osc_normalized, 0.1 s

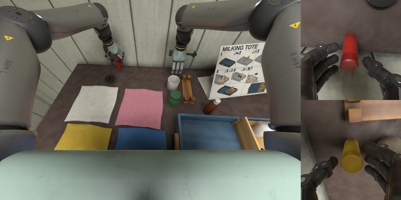R 665 -163 880, 0 0 -100, -100 6 0, 46, tips 0 -32 144, 23 32 146, 0 32 146, -23 32 146. L 757 236 881, 23 -1 -97, 6 100 0, 41, tips 0 29 144, 23 -29 146, 0 -29 146, -23 -29 146. Base. Head 0 58. Camera 126 1 1367, 52 0 -85, 0 -100 0

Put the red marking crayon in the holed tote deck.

[-0.001, -0.001, -0.003, 0.000, 0.000, 0.000, 0.22, 0.000, 0.000, 0.000, 0.000, 0.000, 0.000, 0.000, 0.000, 0.000, 0.000, 0.000, 0.000, 0.000, 0.000, 0.000, 0.000, 0.000, 0.000, 0.29, 0.000, 0.000, 0.000, 0.000, 0.000, 0.000, 0.000, 0.000, 0.000, 0.000, 0.000, 0.000, 0.000, 0.000, 0.000, 0.000, 0.000]
